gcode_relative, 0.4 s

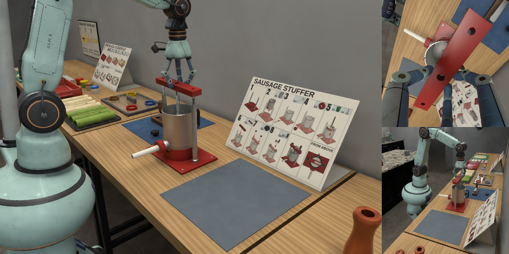R 421 -63 287, -1 0 -100, 100 -1 -1, 37, tips 0 -35 147, 16 16 143, -16 16 143. Base. Camera -196 -913 566, 57 72 -40, 78 -62 -3

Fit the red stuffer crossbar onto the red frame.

G91 G1 X0.1 Y-0.6 Z-5.6 A0.0 B0.0 C0.0 S22.7
M100 (middle) -1.2 0.6 -0.1
